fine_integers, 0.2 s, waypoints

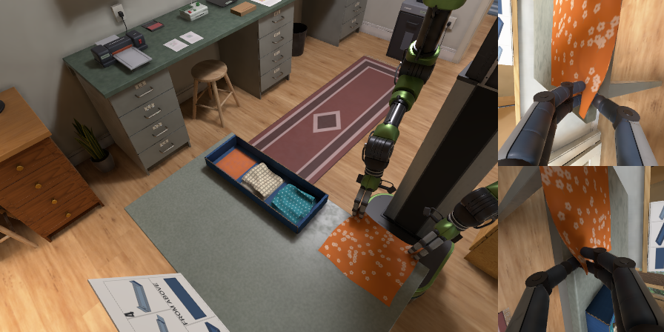R 402 -123 23, 79 24 -57, 59 -1 81, 0, tips 0 -6 143, 12 7 145, -12 7 145. L 403 81 22, 79 -24 -57, -59 0 -81, 0, tips 0 12 145, 12 -2 146, -12 -1 146. Base. Camera 1009 38 950, -41 -49 -77, -71 70 -7
40200,-12302,2298,16099,18125,10840,0,0,-642,14300,1152,747,14500,-1151,735,14524,40295,8088,2191,-16039,18148,-10835,0,0,1223,14468,1152,-188,14598,-1151,-98,14638,0,0,0

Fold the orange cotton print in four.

40378,-12141,4212,16100,18126,10840,34,0,-415,14213,1151,588,14459,-1152,537,14454,40473,8248,4056,-16040,18148,-10834,0,0,810,14296,1152,84,14489,-1151,275,14460,-11,0,0
